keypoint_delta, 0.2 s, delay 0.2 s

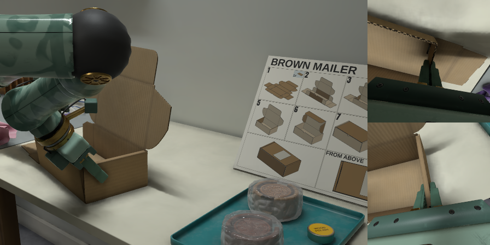R -175 359 839, 49 79 37, 60 0 -80, 9. L -325 351 1062, 8 99 6, -66 0 75, 2. Base. Camera 1196, 0 28 96, 100 0 0

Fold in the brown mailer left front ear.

R500502500506501493495500507 L508501483509499501494500502 B500500500
